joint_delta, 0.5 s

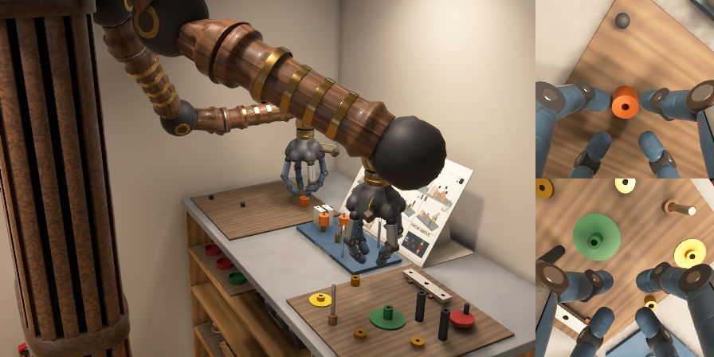R joints 59 69 -114 115 60 -79 -27, 540 -235 161, 0 0 -100, 0 100 0, 40, tips 0 -30 179, 30 0 179, 0 30 179, -30 0 179. L joints 47 34 -57 75 29 -94 87, 710 376 73, 0 0 -100, -18 -98 0, 49, tips 0 34 179, 34 0 178, 0 -35 179, -35 0 179. Torso joints 604. Base. Camera -222 -1219 826, 42 83 -36, 89 -45 -1

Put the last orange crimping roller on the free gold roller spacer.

R500500500500500500500499t500500500i500500500m500500500r500500500 L488492503460491540490492t500494500i495500500m500505500r506500500 B500500500
